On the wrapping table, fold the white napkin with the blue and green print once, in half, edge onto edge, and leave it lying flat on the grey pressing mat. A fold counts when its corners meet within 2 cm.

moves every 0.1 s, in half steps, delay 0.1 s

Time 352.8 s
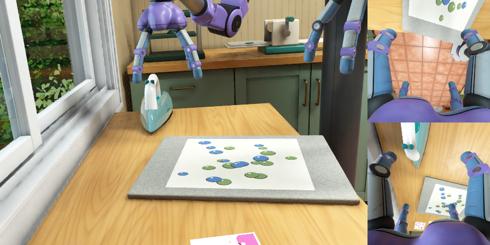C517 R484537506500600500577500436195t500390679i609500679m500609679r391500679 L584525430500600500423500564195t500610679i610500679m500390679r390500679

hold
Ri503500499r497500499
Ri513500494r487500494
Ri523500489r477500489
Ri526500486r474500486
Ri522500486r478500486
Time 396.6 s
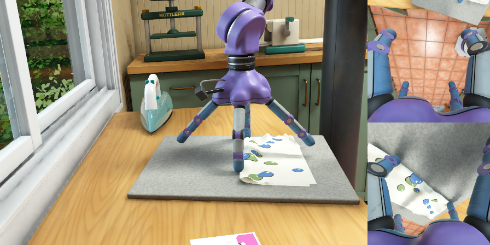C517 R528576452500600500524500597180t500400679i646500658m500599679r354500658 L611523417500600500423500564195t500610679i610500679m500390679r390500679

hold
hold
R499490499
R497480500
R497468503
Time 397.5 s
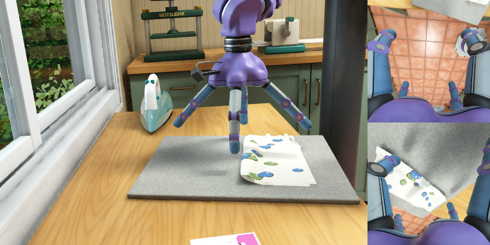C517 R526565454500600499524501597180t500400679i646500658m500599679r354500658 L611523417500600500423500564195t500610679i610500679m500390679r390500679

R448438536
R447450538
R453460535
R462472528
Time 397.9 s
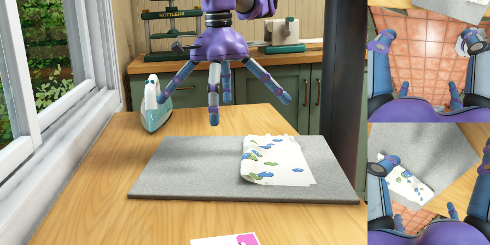C517 R516553461500600499524501597180t500400679i646500658m500599679r354500658 L611523417500600500423500564195t500610679i610500679m500390679r390500679

R471480519
R485490510
R494494503
hold
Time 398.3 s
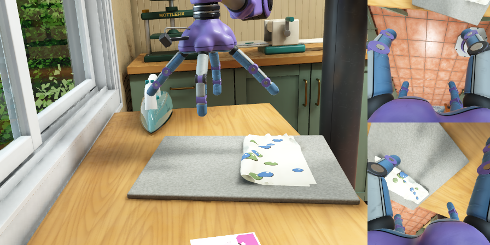C517 R511549465500600499524501597180t500400679i646500658m500599679r354500658 L611523417500600500423500564195t500610679i610500679m500390679r390500679

hold
R515506495497506500500
R535512492496514499500
R552520489494520500500
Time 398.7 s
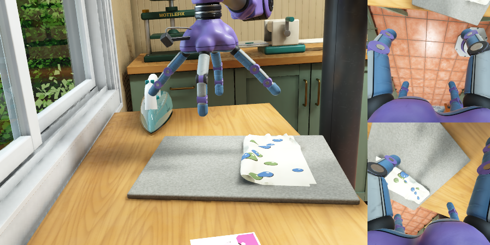C517 R513550464500600498527502596180t500400679i646500658m500599679r354500658 L611523417500600500424500564195t500610679i610500679m500390679r390500679

R561524486493524499500
R565530485491526497500
R566534483491526497500
R563542483493520499500
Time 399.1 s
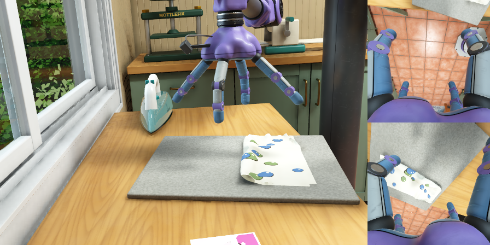C517 R526555461500600493544506590180t500400679i646500658m500599679r354500658 L611523417500600500423500564195t500610679i610500679m500390679r390500679

R559548482494512500500
R549550484497506500500
R541548486
R531540488
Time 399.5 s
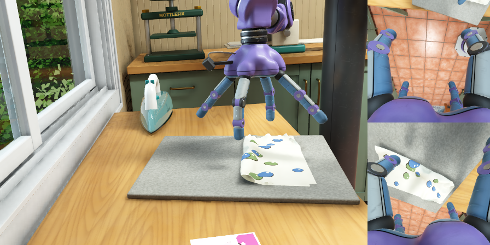C517 R537565457500600490551509585180t500400679i646500658m500599679r354500658 L611523417500600500423500564195t500610679i610500679m500390679r390500679

R525534491
R518528493
R513524496
R511516497
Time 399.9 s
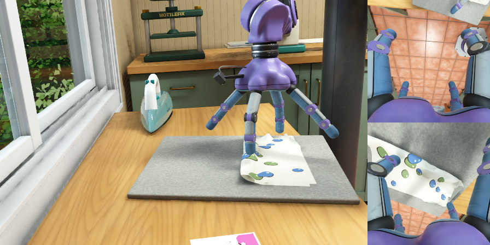C517 R542572455500600490551509585180t500400679i646500658m500599679r354500658 L611523417500600500423500564195t500610679i610500679m500390679r390500679

R516508498
R517504497
R515502495
R510502498
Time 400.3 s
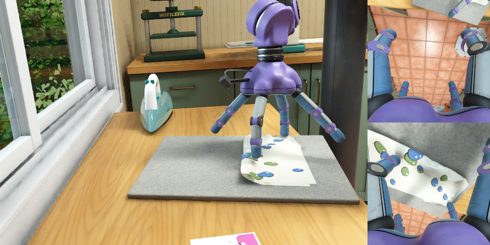C517 R545574455500599490551509585180t500400679i646500658m500599679r354500658 L611523417500600500423500564195t500610679i610500679m500390679r390500679

R506504500
hold
R500500500
R497488500
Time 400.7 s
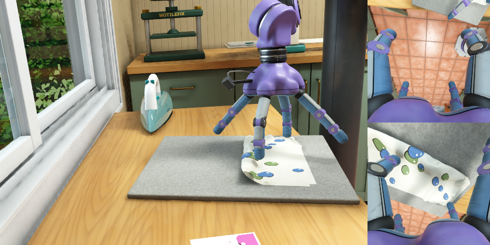C517 R547575455500599490551509585180t500400679i646500658m500599679r354500658 L611523417500600500423500564195t500610679i610500679m500390679r390500679

R494474497
R480458483
R466450472
R471462478
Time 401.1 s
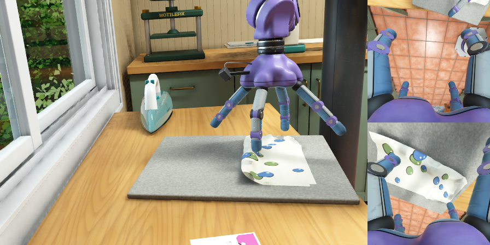C517 R544568452500599489551509585180t500400679i646500658m500599679r354500658 L611523417500600500423500564195t500610679i610500679m500390679r390500679

hold
hold
hold
R493492485493502504500
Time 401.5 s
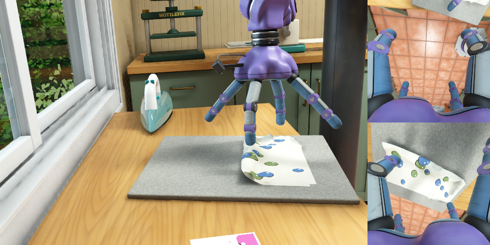C517 R541565451500599490551509585180t500400679i646500658m500599679r354500658 L611523417500600500423500564195t500610679i610500679m500390679r390500679

R487480468486502509500
R481470454479504510500
R475468445473504513500
R473466441471504516500
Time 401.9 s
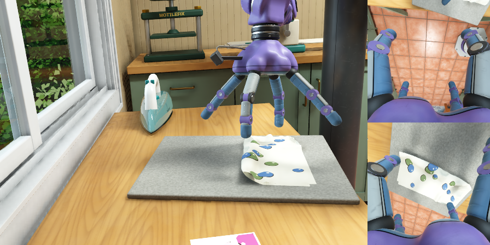C517 R538560443494598479552521583180t500400679i646500658m500599679r354500658 L611523417500600500423500564195t500610679i610500679m500390679r390500679

R476468438471504516500
R476472438469506518500
R476478441469506518500
R478484445468504519500
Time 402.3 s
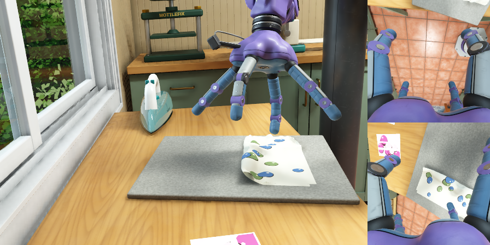C517 R532554429481590460551544574180t500400679i646500658m500599679r354500658 L611523417500600500423500564195t500610679i610500679m500390679r390500679

R478490448468502519500
R478498451468504519500
R478502454469504518500
R481504459471502516500
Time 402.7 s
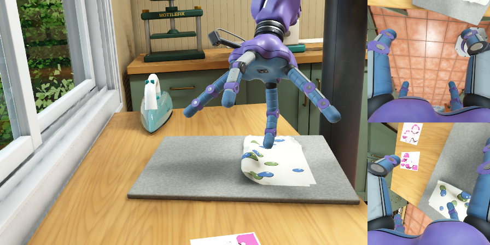C517 R527551417469576442546565561180t500400679i646500658m500599679r354500658 L611523417500600500423500564195t500610679i610500679m500390679r390500679

R484504465473502516500
R487506471478502515500
R490508476482502510500
R484514485
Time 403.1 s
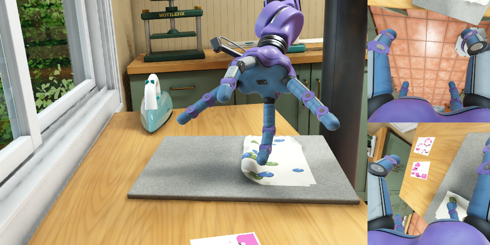C517 R523552410461561431539579548180t500400679i646500658m500599679r354500658 L611523417500600500423500564195t500610679i610500679m500390679r390500679

R479522493496500501500
R473520496
R475516500
R476508499
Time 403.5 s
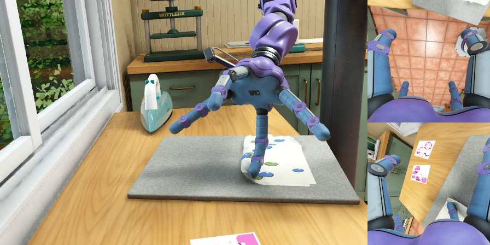C517 R518556408460558429539581545180t500400679i646500658m500599679r354500658 L611523417500600500424500564195t500610679i610500679m500390679r390500679

R479508502
R484508502
R492506500
hold
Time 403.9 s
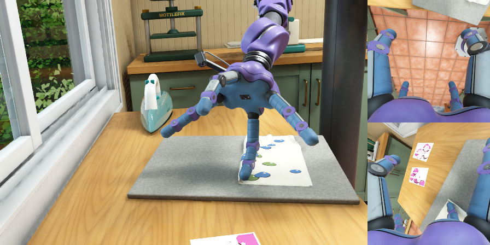C517 R514557408460558429539581545180t500400679i646500658m500599679r354500658 L611523417500600500423500564195t500610679i610500679m500390679r390500679

R500500500
R500490500
R501476504
R506462514
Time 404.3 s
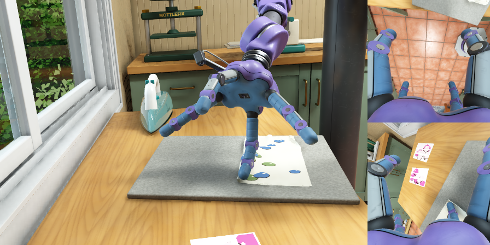C517 R514556408460558429539581545180t500400679i646500658m500599679r354500658 L611523417500600500423500564195t500610679i610500679m500390679r390500679

R510458521
R507472515
R502490507
hold
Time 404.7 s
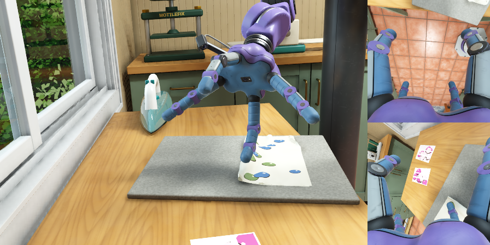C517 R516549411460559429539580545180t500400679i646500658m500599679r354500658 L611523417500600500423500564195t500610679i610500679m500390679r390500679

hold
R493486513504500499500
R486472529510500496500
R480460544517500491500
